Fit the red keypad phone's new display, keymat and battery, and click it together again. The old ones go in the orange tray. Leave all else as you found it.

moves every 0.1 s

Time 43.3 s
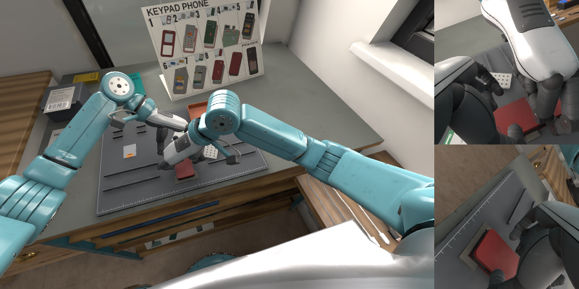C555 R477614310495598518404500472032t516515608i516579609m506544574e566592298 L474612319512590458404500472031t516485608i516421608m506457574e418580271

R500505500 L500505500i500499501
R500506501 L499506499
R500506501 L500506499
R500506500 L500506499
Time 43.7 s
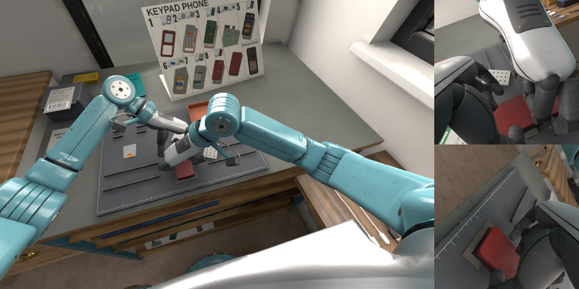C555 R477616311495598518404500472032t516515608i516579609m506544574e566593297 L474614319512590458404500472032t516486608i516421609m506457574e418581270

R500506500 L500506499
R500506501 L499506499
R500505501 L499506499
R500503500
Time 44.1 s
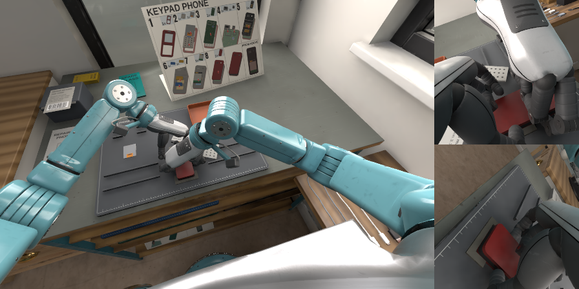C555 R477619311495598518404500472032t516515608i516579609m506544574e567593297 L474616319512590458404500472032t516486608i516421609m506457574e418582269

R500502500
R500502500 L500502500
R500503500 L500503500
R500504500 L500504500
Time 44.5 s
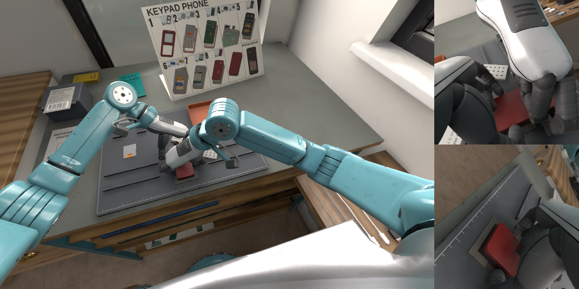C555 R477619311495598518404500472032t516515608i516579609m506544574e567594296 L474617319512590458404500472032t516486608i516421609m506457574e418582269

R501505500 L501504500
R500500500 L500499500
Ri500501501
R500500500
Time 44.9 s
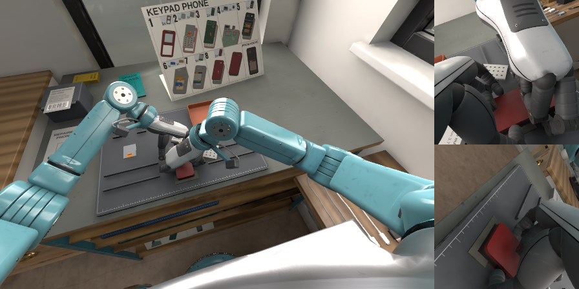C555 R477619311495598517404500472032t516515608i516579609m506544574e567594296 L474617319512590458404500472032t516486608i516421609m506457574e418582269

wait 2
R500500500
hold
R500501500
R500502500
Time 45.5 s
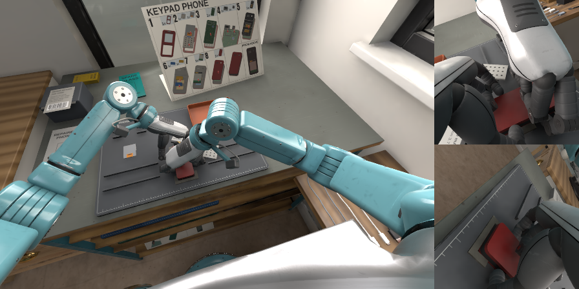C555 R477619311495598518404500472032t516515608i516579609m506544574e567594296 L474617319512590458404500472032t516486608i516421609m506457574e418582269

R500504500 L501502500
R500505500 L501504501
R500500500 L500499500
hold
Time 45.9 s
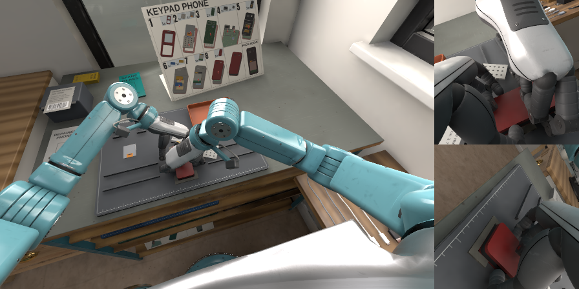C555 R477619311495598517404500472032t516514608i516579609m506544574e567594296 L474617319512590458404500472032t516486608i516421609m506457574e418582269

R500500500i500501501
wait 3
Rt500503498i500498498 Lt500497498i500503498
Rt501505498i501495498 Lt501495498i501505498
Li501505499
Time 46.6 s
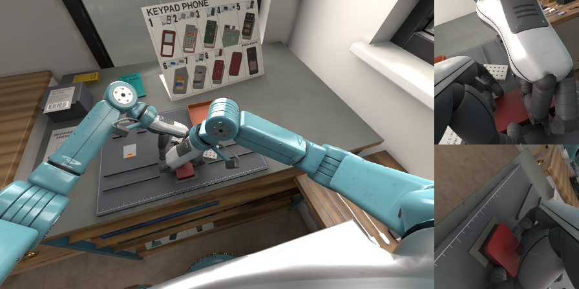C555 R477619311495598517404500472028t516517607i516577608m506544574e567594296 L474617319512590458404500472027t516483606i516424607m506457574e418582269

Rt501504500i500501500 Lt500498500i500501500
Rt500507499i501494498m500500498 Lt499497500i500503499m500500499
Rt501514496i502486495m500500497 Lt500496499i501504499m500500498
Rt501520494i503480492m500500497 Lm500500497
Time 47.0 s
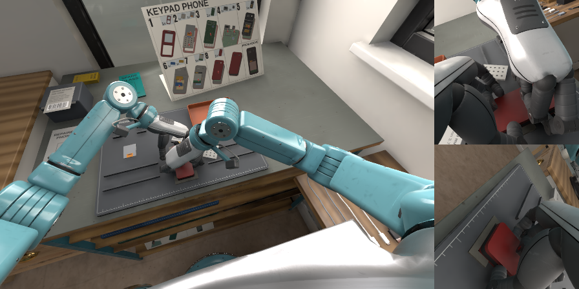C555 R477620311495598518404500472026t517519607i516577607m506544572e567594296 L474617319512590458404500472026t516482607i517424607m506457573e418582269

Ri503481493m500500497 Lt500496499
Rt501520493i503480492m500500497 Lt500496499i500505499m500500498
Rm500500497 Lt500495499i500506499m500500498
R500500500m500500497 Lt500494499
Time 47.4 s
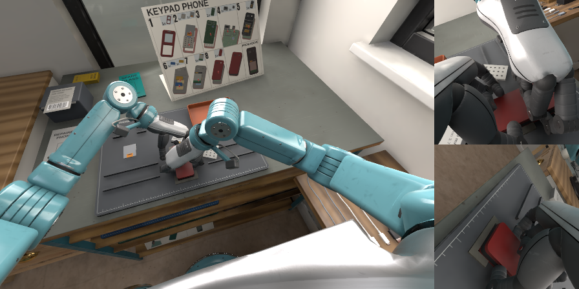C555 R477619311495598518404501472026t516520607i516577607m506544568e567594296 L474617319512590458404500472026t516482607i516424608m506457570e418582269

Li501507498m500500498
Rm500500497 Lt500493499i501508498
Lt500492498
Rm500500497 Lt500491498i501509497m500500499
R500502500 Lm500499498
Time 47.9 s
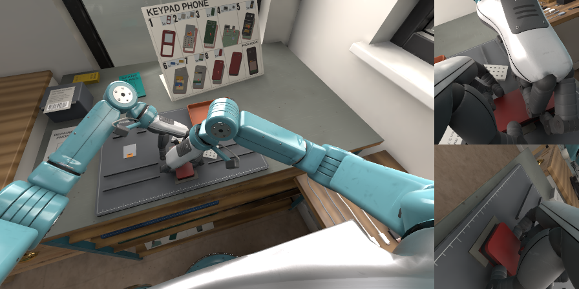C555 R477619311495598518404501472026t516520607i516577607m506544564e567594296 L474617319512590458404500472026t516482607i516424608m506456568e418582269

R501504500 Lt500490498i501510497
R501506500m500501499 Lt501489497i502511497
R501507501 L500501501m500500499
R502509501499500500500
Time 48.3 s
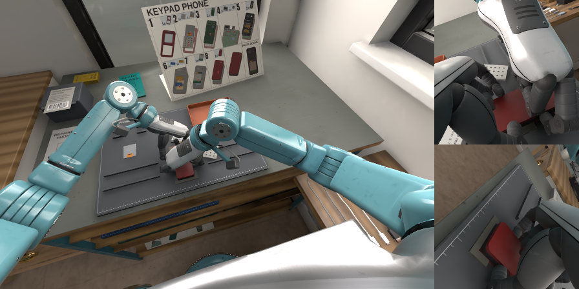C555 R477620311495598518404500472026t516520606i516577607m506545563e567594296 L474617319512590458404500472026t517482607i517424608m506456566e418582270

R502511501 Lt500488497i501512496m500500498
hold
Lt501486496i502514495
hold
Lm500499499
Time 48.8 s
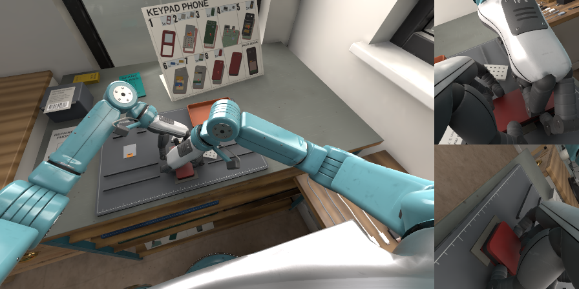C555 R477620311494598518404499472026t516520606i516578607m506545563e568594296 L474617319512590458404500472027t517482607i517424608m506455564e418582270

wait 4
L500500500
L500499500
L500498500
L500497500
hold
L500496501
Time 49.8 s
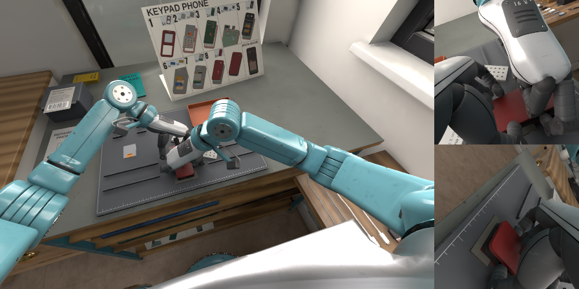C555 R477620311494598518404499472026t516520606i516578607m506545563e568594296 L474616319512590458404500472027t516481607i516424608m506455564e418582270

L500497500
L500497501
hold
hold
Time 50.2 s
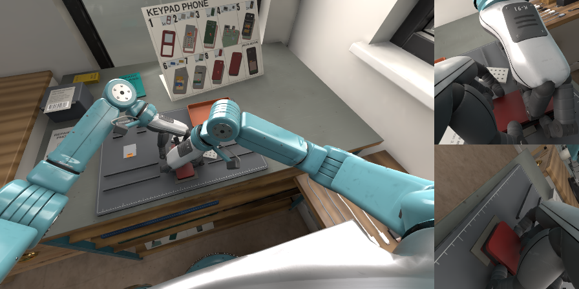C555 R477620311494598518404499472026t516520606i516578607m506545563e568594296 L474615319512590458404500472027t517481607i517424608m506455564e418582270

hold
R501506500t501510498i502489498
R501503500t500501500i500499500
R500500500t499499500i500501501
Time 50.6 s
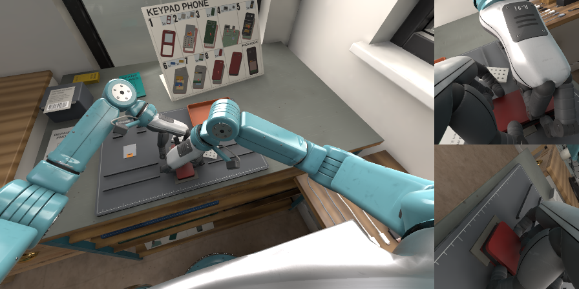C555 R477620311495598517404500472027t516519606i516578607m506545563e568594296 L474615319512590458404500472027t517481607i517425608m506455564e418582270

R500497500t500498500i499502502
R500496500t499498501i499502504
R500496500t500498502i500502504
R500492500i500501503
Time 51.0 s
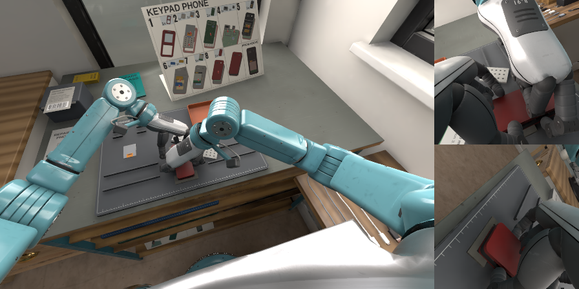C555 R477618311495598517404500472031t515517608i515581612m506545563e567593297 L474615319512590458404500472027t517481607i517424608m506455564e418582270

R500484499t500498502i500499499m500499502
R500476498t500497502i500499499m500499506
R501473496m500498507 L499499500
R501477496m500499507 L497490499
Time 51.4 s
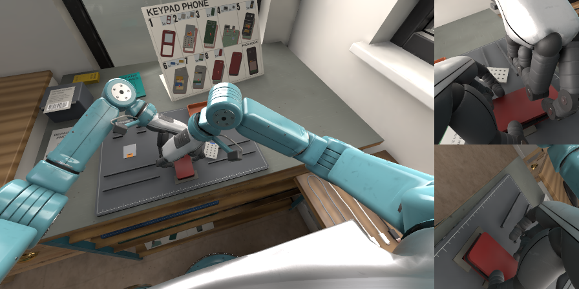C555 R477608310495598517404500472032t516514610i515580611m506543569e566591300 L474615319512590458404500472027t517481607i517424608m506455564e418582270

R501484497t500499500m500500505 L491481497
R501492498 L476483492
R500497499m500501502 L460491487
L452497484
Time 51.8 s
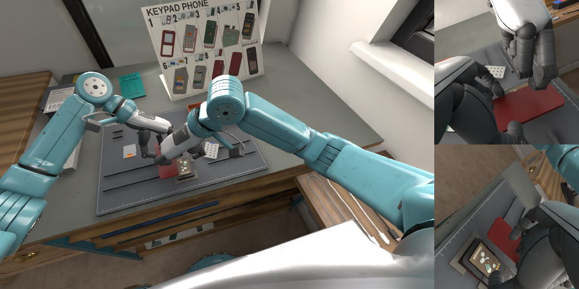C555 R477605309495598517404500472034t516513610i515580611m506544574e565589301 L461609315512590459404500471027t517481607i517424608m506455564e410581266

L450499483
L450500483
L449501483
L449502484
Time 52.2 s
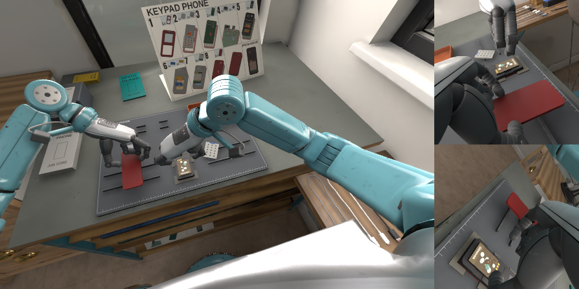C555 R477605309495598517404500472034t516513610i515580611m506544574e565589301 L440609308513590459404501471027t517481607i517424608m506455564e398581257

L453505485500500500500
L466514489
L481523493
L493521498
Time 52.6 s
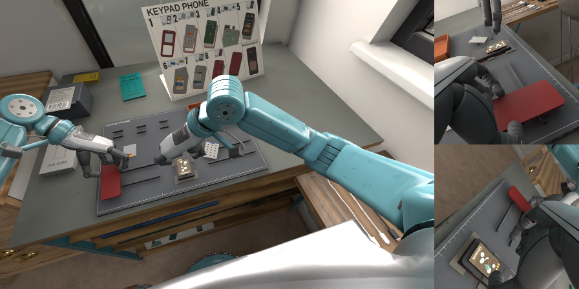C555 R477605309495598517404500472034t516513610i515580611m506544574e565589301 L428615304513590459404501471027t517481607i517424608m506455564e392581250

L498514499
L500507500
hold
hold
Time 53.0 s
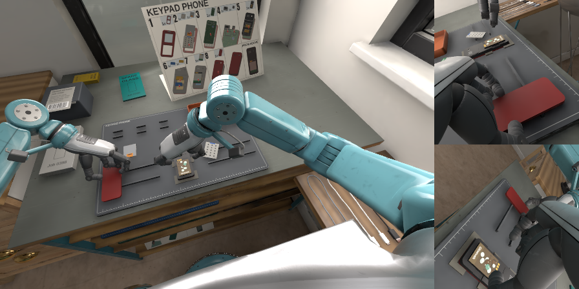C555 R477605309495598517404500472034t516513610i515580611m506544574e565589301 L427618304513590459404501471027t518481607i517424608m506455564e393582250

R500503501496500499500t500503497i500498497 Lt499489497i501510497m500500499
R499505502492500498500t501505497i501495497 Lt500496499i500504499
R499507504487500496500 Lt500501500i500499500m500500501
R499509504484500495500t501504499i501496499 Lt499501500m500500501
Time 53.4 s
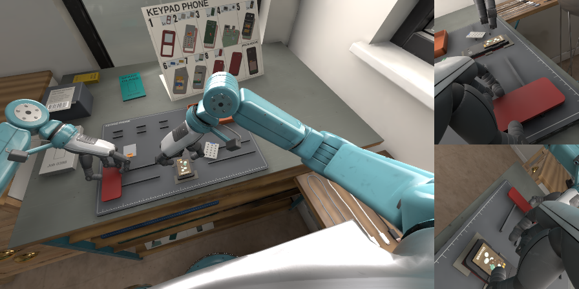C555 R477608310499600503404500472027t516518607i516576608m506544574e563589302 L427618304513590459404501471027t518482607i517424607m506455564e393582250

R498511504482500495500t500503499i500499499 Lt500502500i500497500
R498511504482500495500t500505498i501494498m500500499 Lt500503502i500497501
R499511504483500495500t500501500i500498500m500500501 Lt499503503i499497502
R499510504484500495500t500502500i500497500m500499500 L501498500t499502502m500501502
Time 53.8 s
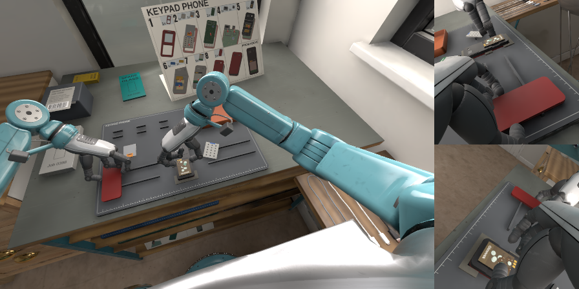C555 R477612310506597477404500472021t516521606i517572607m506544574e558588303 L427618304513590459404500471033t517485609i516421609m506455564e393582250

R499509503488500496500t501509498i502491498m500500497 L503490502t499501500m500501505
R500507502492500497500t500499500i500499500m500500501 L507482505502500501500t499500499m500500506
R500504500496500499500t500498500i499503501m500500501 L517479510505500502500m500500506
R500501500t500496501 L525480514507500502500m500501505
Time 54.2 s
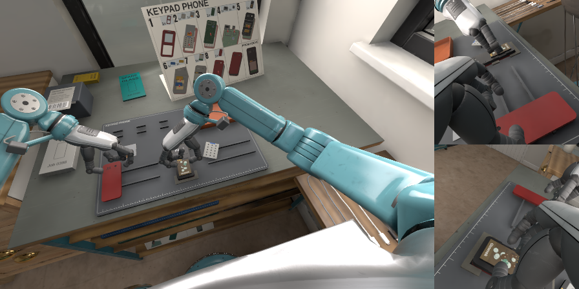C555 R477614310509594467404500472019t517523606i517570607m506543574e555588303 L432611307511592463404500471033t516486609i516420609m506456571e393581252

R500500500500500500500 L524485514506500501500m500501504
L518491510504500501500
L510496505
L503498502501500500500
